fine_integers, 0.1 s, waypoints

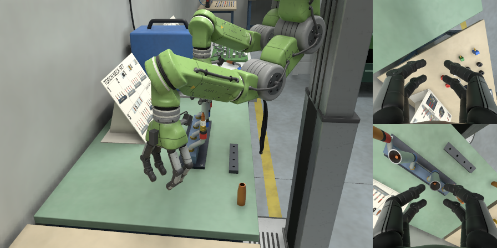R 331 34 219, 3 1 -100, -62 79 -1, 36, tips 18 -26 147, 18 26 146, -18 26 146, -18 -26 146. L 370 486 201, 4 7 -100, -86 50 0, 34, tips 18 25 147, 18 -25 146, -18 -25 146, -18 25 146. Base. Camera 230 1089 652, 13 -88 -45, -99 -13 -3
33135,3361,21925,-10121,29407,-25,3635,1808,-2622,14667,1842,2613,14636,-1842,2552,14605,-1842,-2604,14634,37033,48561,20098,-15301,26609,578,3438,1835,2520,14657,1842,-2519,14627,-1842,-2498,14633,-1842,2481,14636,0,0,0

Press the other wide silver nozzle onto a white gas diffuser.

33190,3387,22176,-10154,29522,-45,3712,1853,-2694,14647,1842,2636,14604,-1842,2564,14599,-1842,-2576,14633,37001,48579,20129,-15200,26639,596,3436,1835,2545,14653,1842,-2509,14632,-1842,-2422,14625,-1842,2425,14629,68,51,-4
